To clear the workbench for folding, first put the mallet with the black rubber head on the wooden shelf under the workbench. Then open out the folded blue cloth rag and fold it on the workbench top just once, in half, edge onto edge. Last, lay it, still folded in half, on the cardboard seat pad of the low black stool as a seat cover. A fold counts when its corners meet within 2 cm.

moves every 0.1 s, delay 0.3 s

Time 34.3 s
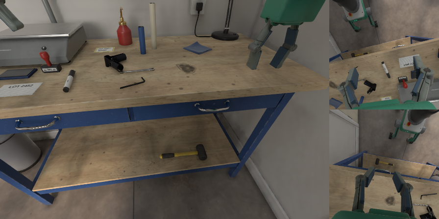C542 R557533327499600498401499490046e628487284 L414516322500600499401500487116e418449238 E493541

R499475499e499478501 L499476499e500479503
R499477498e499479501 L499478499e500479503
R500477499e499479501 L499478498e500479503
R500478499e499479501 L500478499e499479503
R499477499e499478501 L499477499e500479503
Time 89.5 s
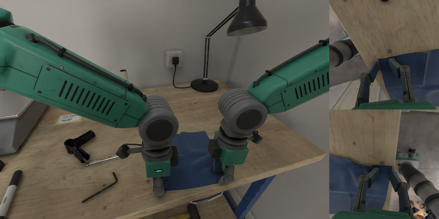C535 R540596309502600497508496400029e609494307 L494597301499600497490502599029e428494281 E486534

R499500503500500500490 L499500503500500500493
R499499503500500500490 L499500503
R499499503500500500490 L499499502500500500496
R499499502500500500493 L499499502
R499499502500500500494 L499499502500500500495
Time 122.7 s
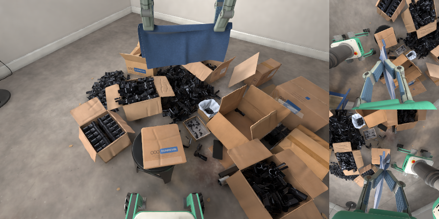C552 R532534340502600499499499400004e597472287 L489534340498600500498500600004e420474292 E500552

R499520499e499523502 L499520499e501523501
R500519499e499523501 L500519499e501523501
R500514499e498522501 L499514499e501522501
R500509499e499517501 L499509498e501517501
R499504499e498510501 L499505498e501510501
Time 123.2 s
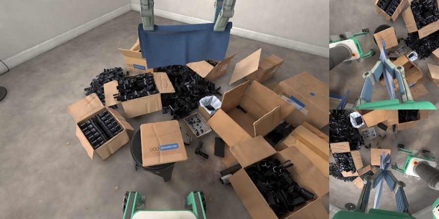C552 R531534341502600499499499400004e597472287 L489534340498600500498500600004e420474292 E500552

hold
hold
hold
R500500499
E500504
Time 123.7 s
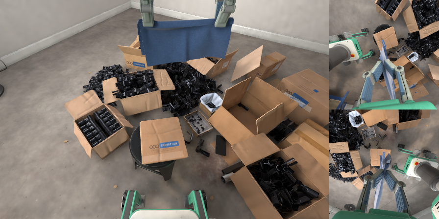C552 R531532341502600499499499400004e597471286 L489532340498600500498500600004e420472292 E500552

E500515
E500525
E500524
hold
hold
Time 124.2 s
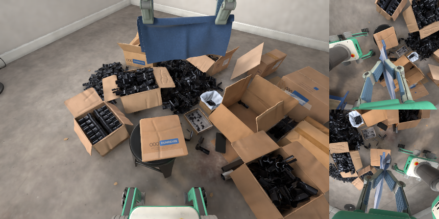C554 R531532341502600499499499400004e597470287 L489532340498600500498500600004e420472292 E500553

hold
hold
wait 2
R495520505502499500500 L495520505502499500500
R491542512503498500500 L491542510503498500500
R489556516503497500500e490521523 L488556513503498500500
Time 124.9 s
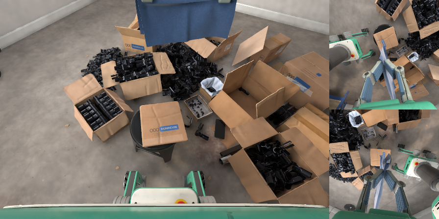C558 R531530342502600499499499400004e597469288 L489531342498600500498500600004e420471294 E500557

R489554516504497500500e490523522 L488553513504498500500e493519514
R489552514504497501500e489523521 L489552511504497500500e495520514
R488552514504497501500e486523521 L489552511504497500500e497521514
R489552515504498501500e485524521 L489552511504498500500e499521514
R489552515505498500500e484527520 L489552511505498500500e500522514
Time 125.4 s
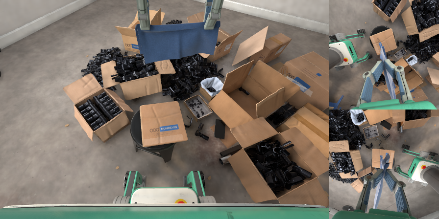C558 R528550348502600503502503400004e593476295 L485550346498600504496496600004e418476298 E500557

R489552516505498500500 L489553511504498500500
R489552516504497501500 L490552511504498500500
R489552515504497501500 L489552512504497500500
R489553515505497501500e480534517 L489553512504497500500e507528514
R489553515505497500500e480537516 L489553511504498500500e507530514
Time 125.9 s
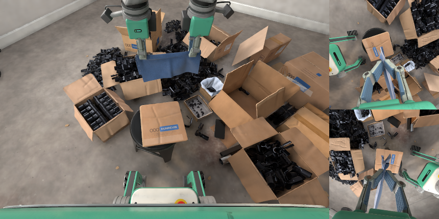C558 R522580357501599510507510401004e583490307 L480581353497599510491490599004e418489306 E500557

R491553514504498500500e481538514 L490552510505498500500e509531513
R492551511504498501500e482537512 L492550509505498500500e511531511
R494551509505498501500e483537509 L493550508504498501500e512533511
R495550507e484537508 L495549506504498501500e512534509
R497548505503499500500e485537506 L497548504503499500500e513534508
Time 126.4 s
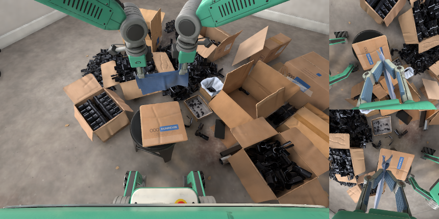C558 R516608365500599516511516402004e573508314 L474609359497599517487483598004e422503312 E500557

R498547502503500500500e486536504 L498546501503500500500e514535507
R499545500503500501500e488534502 L499544501
R499545499503500501500e488535501 L500544499503500500500
R499544498503500500500e489537499 L501544497503500500500
R501539493e491531498 L502538492
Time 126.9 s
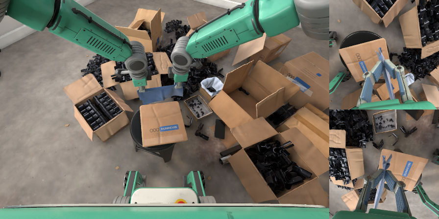C558 R514634367499598520513520403004e566525317 L473634361496598521486479597004e428520316 E500557

R502530488502500500500 L502530487
R504523482 L502523482
R504519478 L504519478501500500500
R504518476499500500500 L504517477
R503517477 L503517477499500500500
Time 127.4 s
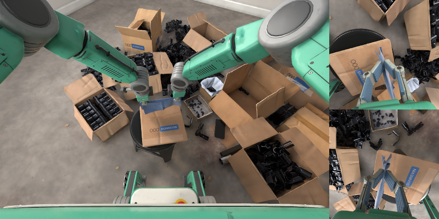C558 R515653364499597524513524404004e561537316 L473654358496597524486476596004e435532316 E500557

R503518479498500500500 L503518479498500500500
R503518480497500500500 L503520480497500500500
R503518481497500499500 L504519481497500500500
R503517481497500499500e502517498 L503518481497500500500
R502515483497500499500 L502515483497500499500
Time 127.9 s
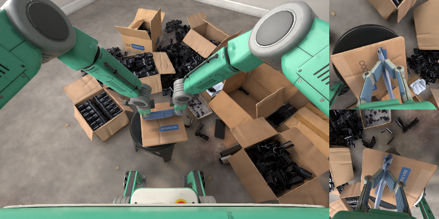C558 R516664353499598522513522403004e559541316 L475664347496597522486477596004e440538315 E500557

R503513486496500500500 L501514485496500499500
R502512487496500500500 L501512487496500499500e495515498
R502512486495500500500 L501512486495499499500e495516498
R502512486496500499500 L501511487496500499500e496515498
R502512487496500499500 L502511487496500500500e497516498
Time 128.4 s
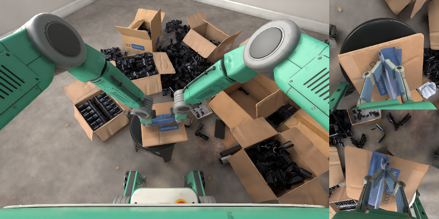C558 R517672346500599517513516402004e559546315 L476673340496598517486483597004e441544315 E500557

R501507492 L501506492e498510498
R501502496 L500502496e499506499
Le500503500
hold
hold
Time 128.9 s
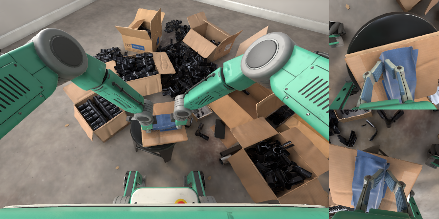C558 R518678340501600509513509401004e560552314 L477679333497599510485490598003e439550314 E500557

R500498499500500500519 L500498499500500500520
hold
hold
hold
hold
hold
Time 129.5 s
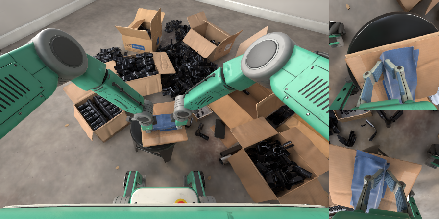C558 R518678340501600510513509401004e560552314 L477679334497599510485490598003e439550314 E500557

hold
hold
R500497500499500500500 L500497500
R500488502497500500500 L500488502497500499500
R500477503495500499500 L499477503495500499500
R499470504494500499500 L499471504493500499500
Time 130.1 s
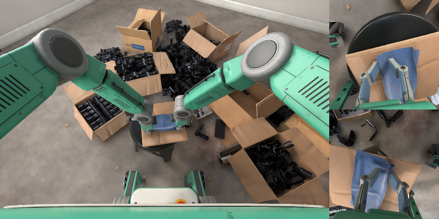C558 R518678340501600509513509401023e560552314 L477679333497599510485490598024e439550314 E500557

R498472502493500499500 L499472503493500499500
R499482501 L499482502
hold
L500499498499500500500
hold
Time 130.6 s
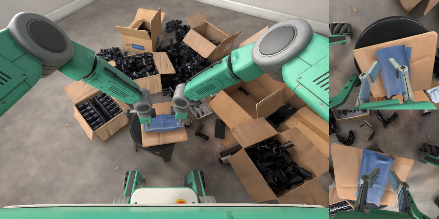C558 R518667341502600500513500401023e564545316 L476668336499600501485499599024e433542316 E500557

hold
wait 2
R501499500
R502499501 L501498500
hold
hold
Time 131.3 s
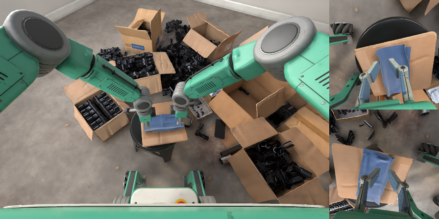C558 R518667341502600500513499401023e564545316 L476668335499600500485500599024e432543316 E500557

hold
L497503510499508500504
L494508520497515500508
L491511526495519500500
L493511525495519500512
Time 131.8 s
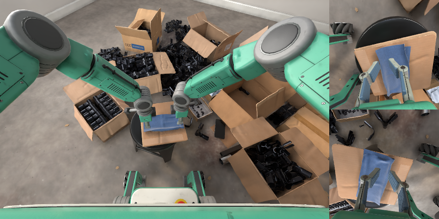C558 R518667342502600500513499401023e565545316 L477668337499600499489501599024e432544316 E500557

L492511524496519500500
L493512521497517500500
L495514514498511500500
L498517506
L500514501
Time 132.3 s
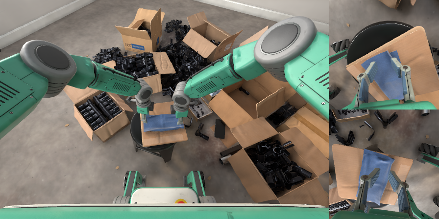C558 R518667342502600500513499401023e565545316 L473674348497600492518509598036e430556313 E500557

L500508500
L500502500
hold
hold
L499501498500501501493
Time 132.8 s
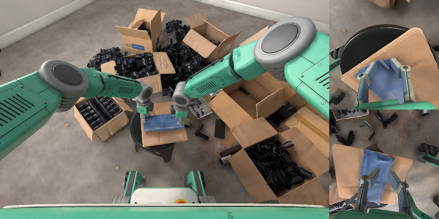C558 R518667342502600500513499401023e565545316 L472680352497600491524510597035e434566309 E500557

hold
L499501497500500500492
hold
L500500497499500500504
L500500498
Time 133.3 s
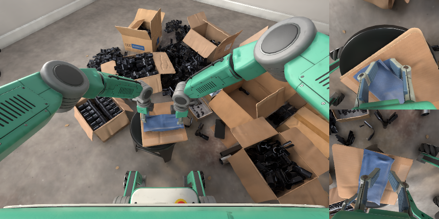C558 R518667342502600500513499401023e565545316 L472681352497600491525509596034e435566309 E500557

L500500498500500501495
L500500499499500501500
L501500500498500501490
L501500502497500501500
L501499502497500501490
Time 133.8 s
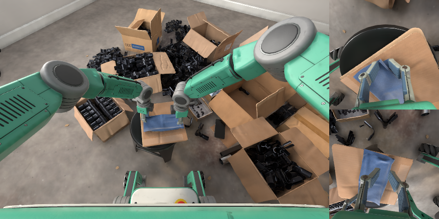C558 R518667342502600500513499401023e565545316 L472681352496599491525510596028e435567309 E500557

L500499502497500501492
L500499501498500500491
L501499501
L501499502500500500496
L501499502
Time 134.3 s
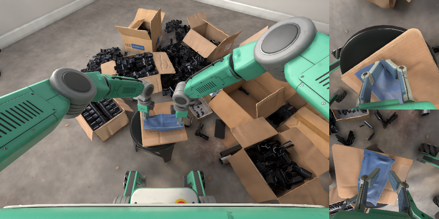C558 R518667342502600500513499401023e565545316 L472681353495599486525515596009e439571307 E500557

L501500502
L501500502
L501500502
L500500500
L500499499501500500505
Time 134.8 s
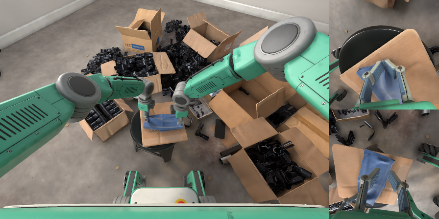C558 R518667342502600500513499401023e565545316 L473681355495599485525515596005e442573305 E500557

L500495499
L500489498500500500506
L500481498501498500500
L500475497502496500514e480474514
L501476494505492500500e477471514
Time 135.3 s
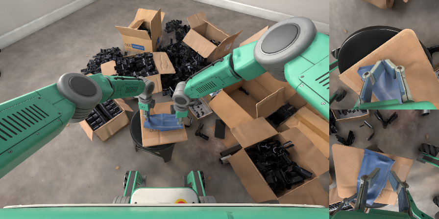C558 R518667342502600500513499401023e565545316 L473680355495599486525515596005e442572305 E500557

L503480491507487499507
L503483490509484499500
L503484491509484499500
L502489493505489499500
hold
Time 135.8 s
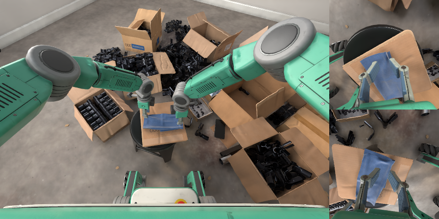C558 R518667342502600500513499401023e565546316 L474670352498600495508505600027e431555313 E500557

hold
hold
R499501504501507500496
R498503508502515500492
R498505510502519499500
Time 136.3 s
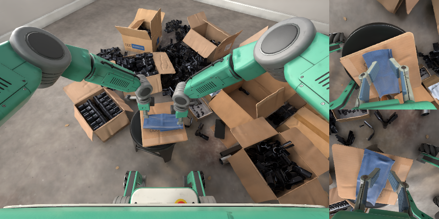C558 R518667342502600500513499401023e565546316 L475667351499600500499500600027e430550315 E500557

R498505510503519499487e494512497
R498505510503519500500e494512497
R498505510503519500492e492511497 L499500499501500500484
R498505511503519499500e490511496 L496507496504500500500
R498506510503518499500 L492515494506500500480
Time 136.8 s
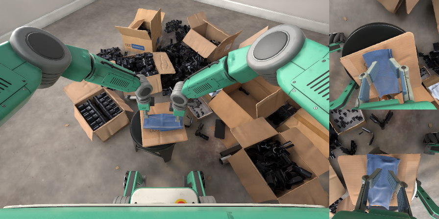C558 R517670346503600502483503402010e562550315 L475668351499600499499501600027e430550314 E500557

R499508509503516500500 L492519494506500500500
R499510507502513500500 L494520497505500500500
R500513505501508500500 L497519499
R501514503501503500504 L499516501
R501512501501500500504 L500511500
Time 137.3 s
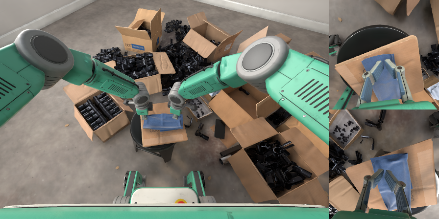C558 R517675351505600505455507411006e557555313 L472675349499600507499493600004e431552314 E500557

R500507500500499500503 L500506500501500500505
R500502500
hold
R500499499
L500501499
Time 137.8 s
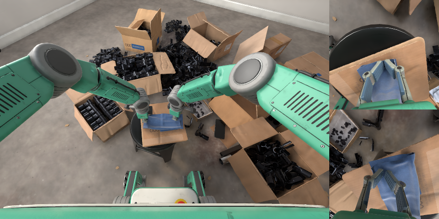C558 R517680353505600505453507412009e555562311 L472681349499600508499491600004e433557313 E500557

hold
hold
hold
hold
hold
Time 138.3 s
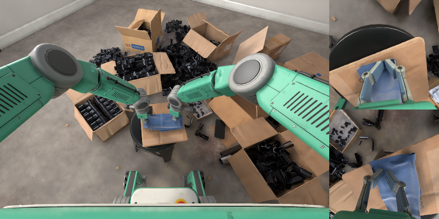C558 R517680353505600505453507412007e555562311 L472681350499600509499491600007e433557313 E500557

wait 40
R500499499500500500505 L499500499499500500505
R501499500 L499500500
R502499501499500501509 L499500501498500500510
R502499502 L499500502498500500500
R502499503498500501513 L499500503498500500514
R501500501 L500500502498500500500
R501500501499500501505 L500500501498500500504
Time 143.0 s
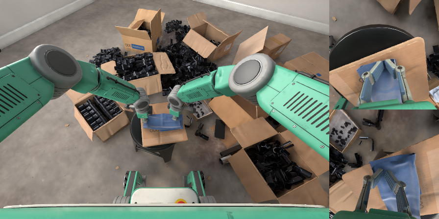C558 R517680353505600504453506412012e556562311 L472681350499600507499493600015e432559312 E500557

R502499502 L500500502
R502499502 L500500501
R502500502500500500500 L500500502
R502500502499501500500 L500500502499500501500
R502500502498501501500 L500501502498500501500
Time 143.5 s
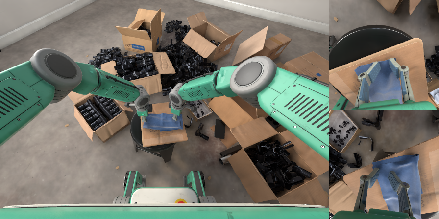C558 R518680354504600502453504412025e557564310 L471681352499600504499496600026e432561312 E500557

R501501501497500502500 L500501501496500500500
hold
R501499499 L500500499
R500491499500500500500 L500492499
R500482499 L500484499
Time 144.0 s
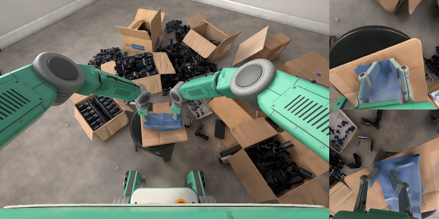C558 R518680355502600499452500412025e558566309 L472681353499600500499500600027e432563311 E500557

R500477500500496500500 L501477500e493484506
R501479500500492500505 L503475499500500500504e494485506
R501484500500487500500 L506475500
R501487499500483500503 L508476501
R501489498500481500500e507497502 L506484500
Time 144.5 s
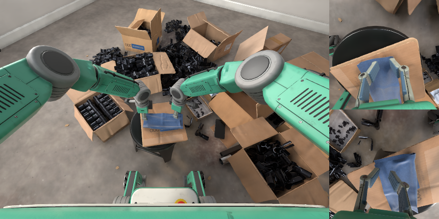C558 R518674355502600499456500410025e560558312 L472675353499600500499500600028e430556313 E500557

R501489498499480500500 L503493499500500500505
R501489499500480500500
R500490499500482500500 L500499499500500500497
R501493499500488500500
hold
